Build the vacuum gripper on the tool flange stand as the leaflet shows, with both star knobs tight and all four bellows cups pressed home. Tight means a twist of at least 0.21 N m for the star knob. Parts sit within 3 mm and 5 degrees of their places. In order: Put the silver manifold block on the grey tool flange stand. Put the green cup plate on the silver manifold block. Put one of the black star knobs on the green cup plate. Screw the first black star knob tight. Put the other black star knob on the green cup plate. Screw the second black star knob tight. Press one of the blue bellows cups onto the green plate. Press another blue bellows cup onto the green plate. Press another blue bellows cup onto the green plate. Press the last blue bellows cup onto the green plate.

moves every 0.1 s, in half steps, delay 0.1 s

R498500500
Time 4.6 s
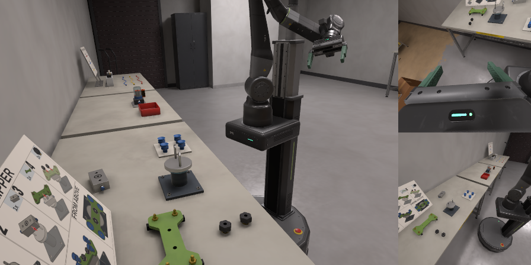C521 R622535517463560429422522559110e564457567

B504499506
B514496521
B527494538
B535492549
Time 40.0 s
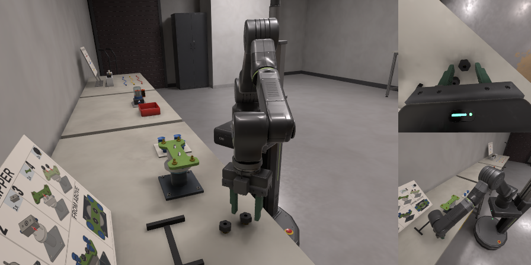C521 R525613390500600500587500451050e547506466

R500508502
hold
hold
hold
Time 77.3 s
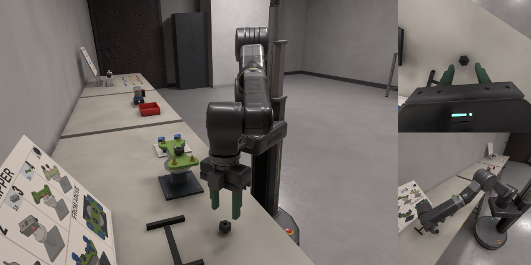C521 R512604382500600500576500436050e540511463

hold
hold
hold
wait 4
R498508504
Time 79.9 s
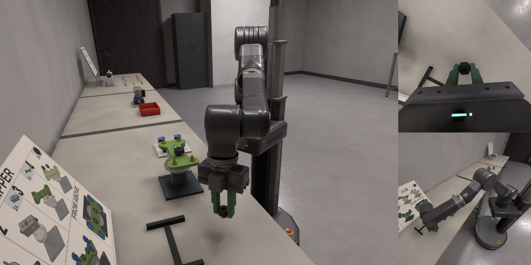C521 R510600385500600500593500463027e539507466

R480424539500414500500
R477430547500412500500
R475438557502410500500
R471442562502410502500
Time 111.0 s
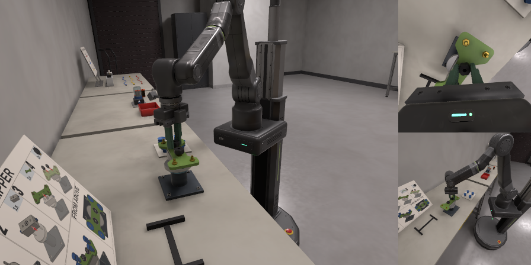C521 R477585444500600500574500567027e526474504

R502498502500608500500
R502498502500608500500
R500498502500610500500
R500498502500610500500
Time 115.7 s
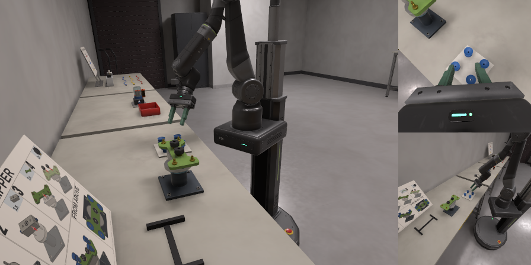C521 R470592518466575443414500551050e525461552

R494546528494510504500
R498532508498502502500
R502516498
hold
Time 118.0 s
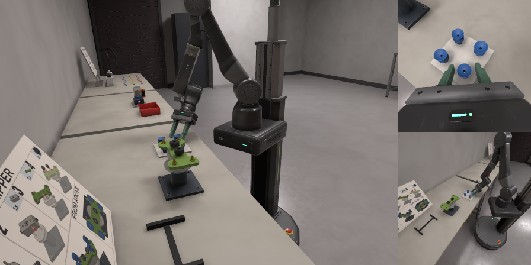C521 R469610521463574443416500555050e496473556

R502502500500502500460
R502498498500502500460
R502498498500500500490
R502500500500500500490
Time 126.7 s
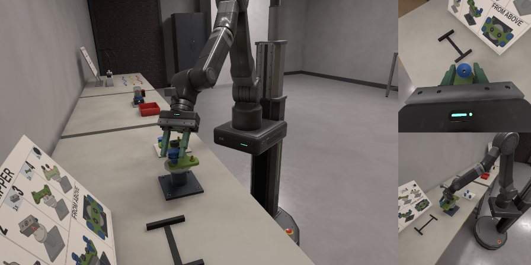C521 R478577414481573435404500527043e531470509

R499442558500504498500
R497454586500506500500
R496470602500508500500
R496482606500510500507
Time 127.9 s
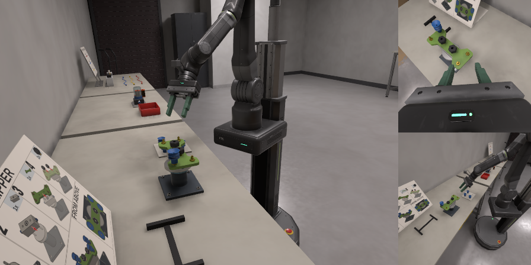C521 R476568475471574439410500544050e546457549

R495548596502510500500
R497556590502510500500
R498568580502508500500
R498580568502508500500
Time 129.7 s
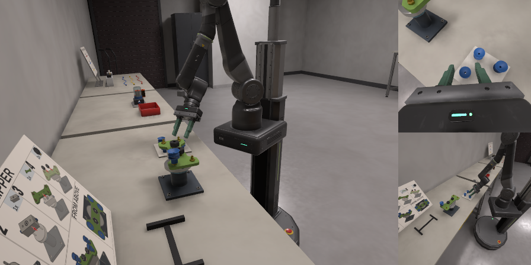C521 R475600504465574443415500553050e516464545

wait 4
R500512500
R500526498
R500538498
R502544498
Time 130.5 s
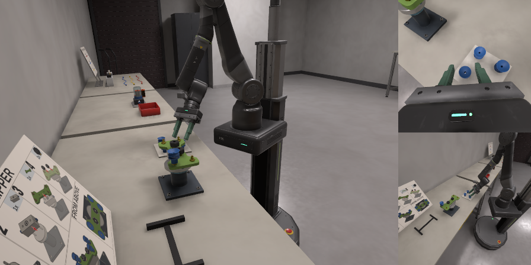C521 R475604504465574443415500553050e507468544

R502536500
R502524502502500500460
R502510500500500500460
R502502500500500500460
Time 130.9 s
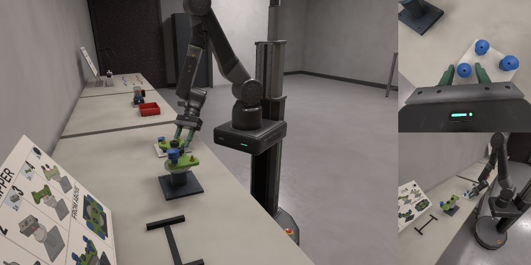C521 R475611504465575444415500553050e498473544

hold
R502500500500500500460
hold
hold
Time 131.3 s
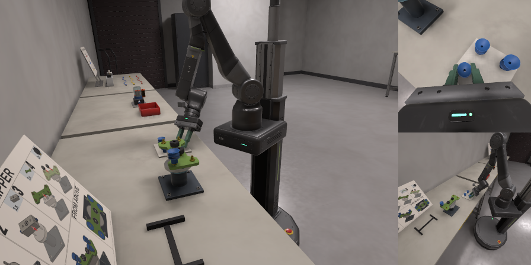C521 R475611504465575443415500553024e497473544

hold
hold
hold
hold
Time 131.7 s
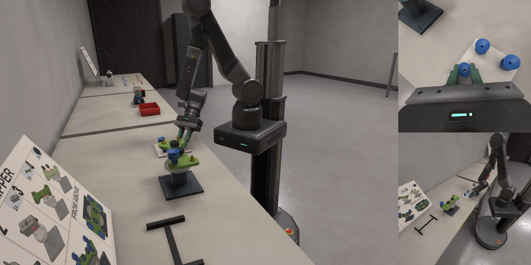C521 R475611504465575443415500553026e497473544

hold
hold
R502488500
R502474500
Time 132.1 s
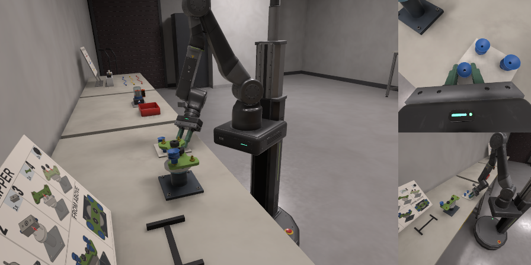C521 R475610504465575443415500553030e499472544

R502454494500498500500
R501436486500494500500
R497422474500490500500
R494416460500488500500
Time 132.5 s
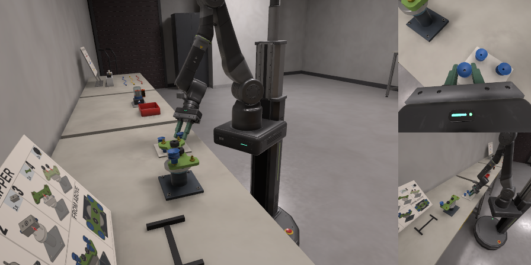C521 R475597501468574442413500549030e520463544

R493420446500486500500
R491428435500486500500
R490436427500486500500
R488442421500484500500
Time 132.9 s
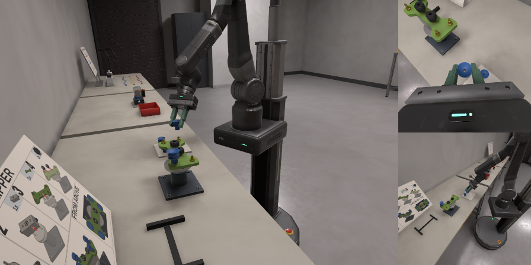C521 R473581487474575439408500539030e536459545

R486450417500484500500
R487460415500486500500
R488476419500490500500
R490490431498492500500
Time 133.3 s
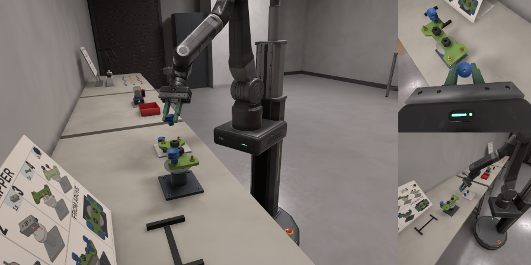C521 R470572468481575437404500529030e535460540

R494506460
R499516488
R500512502
hold
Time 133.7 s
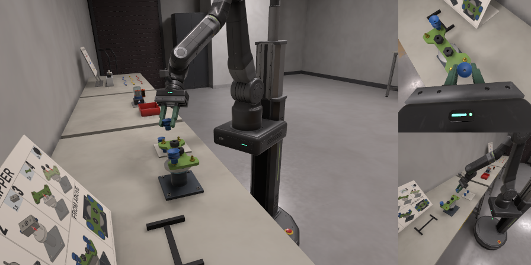C521 R469574463482575436404500527030e532461536

hold
hold
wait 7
R499498490
R495500478
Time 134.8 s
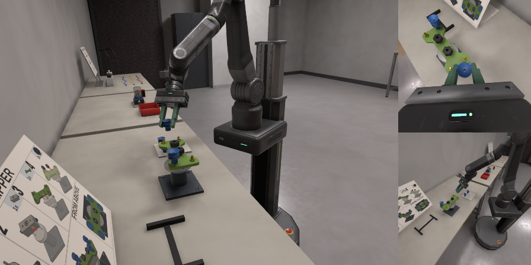C521 R468574462482575436404500527030e531461535

R490500459
R487502449
R490508459
R495512476
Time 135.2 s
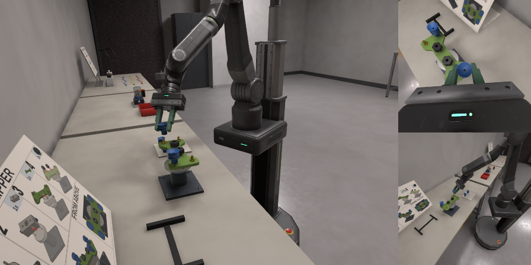C521 R466576453483575436404500527030e528463529

R498512492500500502500
R500512500
R502512502
R502512502
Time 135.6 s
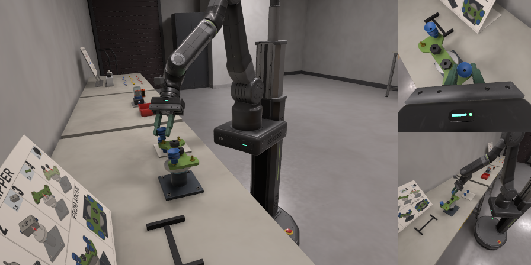C521 R465579452482575436404500527030e526465527

R502514502
R502516502
R500514502
R500518502
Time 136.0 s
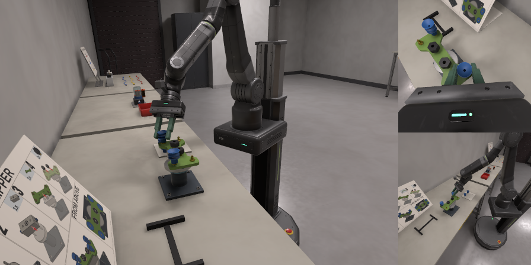C521 R465581452482574435404499527030e524465526

R502520502
R500518500
R500514500
R500508500
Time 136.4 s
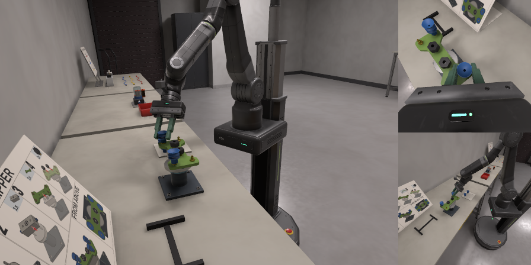C521 R465581452481574435404499527031e524465526

R500502500
R500498500
R500496500
hold
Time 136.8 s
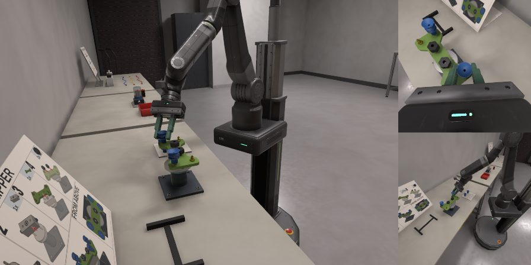C521 R465581452481574436404498527031e525465526

hold
R500498502
R500500502500500496512
hold
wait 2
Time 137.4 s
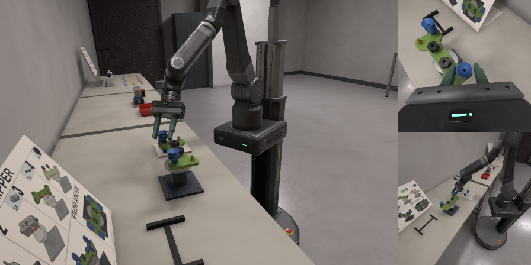C521 R465581452482575436404499527043e525465526

hold
hold
R502486500
R502470502500498500500
R504456508498486500500
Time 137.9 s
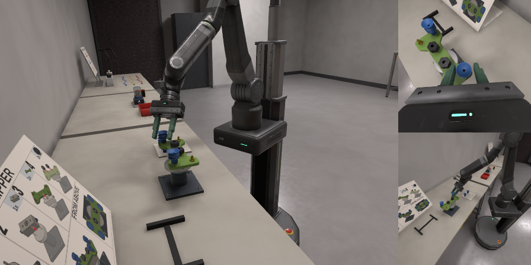C521 R465579452483575436404500526043e526464527

R505452514498470500500
R505462518500454500500
R509476523500442500500
R509488527500438500500
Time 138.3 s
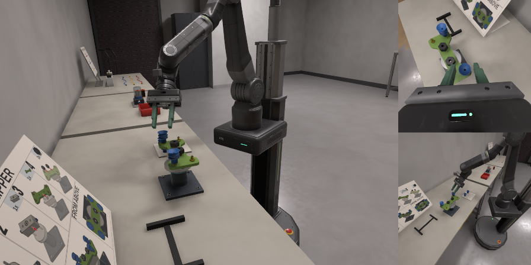C521 R466571455500575434400500500043e524464531

R509492527500436500500
R508494529500436498500
R508494529498436498500
R508496530498436500500
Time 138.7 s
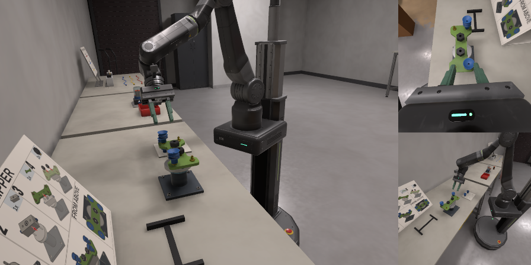C521 R468569461531574441412500453043e515468529

R508498532500436500507
R508500534502436498500
R506502534500436498500
R506502534500436500500
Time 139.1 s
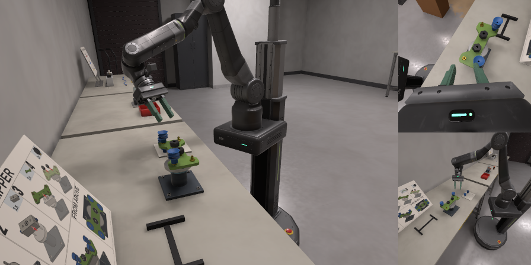C521 R469568468556574463444500417043e506473523

R504502534500436500500
R504502534500438498500
R502504534500438498500
R500504534500436500500
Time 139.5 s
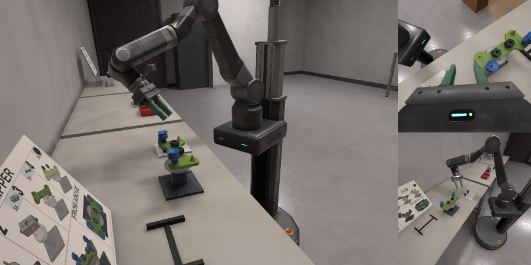C521 R469569476567574493489500401043e501479516

R498506536502436500500
R498508536502438500500
R496508534500438500500
R494508534500436500500
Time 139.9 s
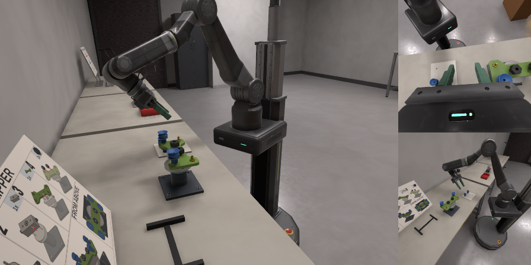C521 R468571483563573525537500407050e502482509

R494508534500436500500
R494510532500438500500
R492510530500438500500
R490512528502436502500
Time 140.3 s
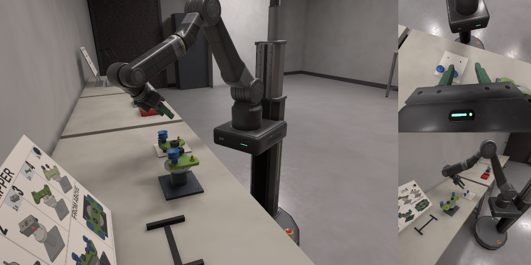C521 R466573490545573551576499435050e506482505

R488512527500436502500
R489514525500438500500
R489514523500438500500
R489514519500436500500
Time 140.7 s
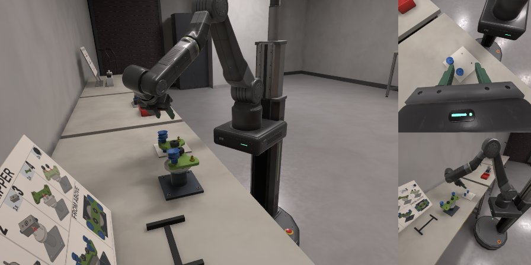C521 R464576496516573566597500478050e513479505

R489516519500436502500
R489518517500438502500
R489518515500438500500
R489518511500438500500
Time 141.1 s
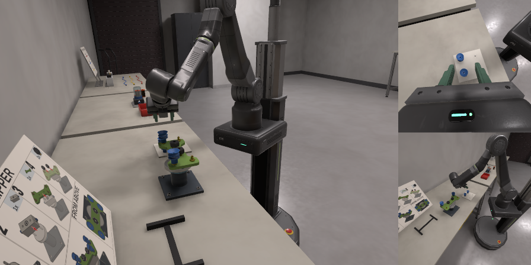C521 R461580500483573566597500526050e520474508

R489518509500438500500
R490520507500438502500
R492520506498438502500
R492520506498438500500
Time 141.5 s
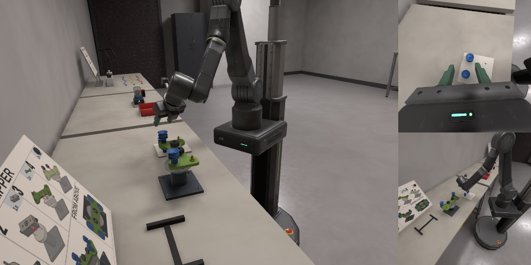C521 R458584501454572551574500568050e525470513

R492520504500438500500
R494522500500438500500
R496526498498438500500
R496534500498446500500
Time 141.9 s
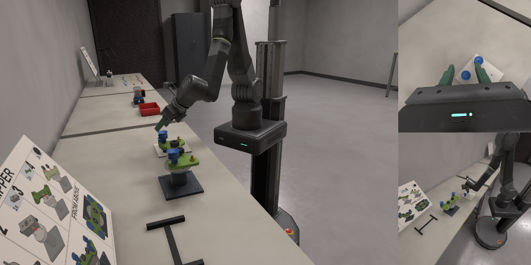C521 R457589501435572524534499594050e523468520

R498542500498456500500
R500542500498474500500
R500534502
R498516500
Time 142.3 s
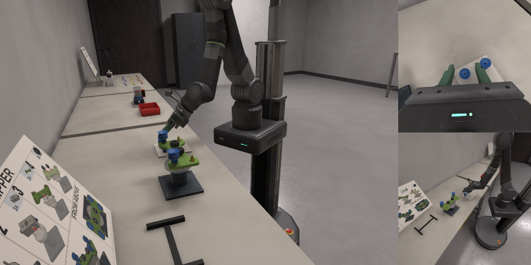C521 R457598501432573506507499600050e513471521

R498504502
R500498502
hold
hold
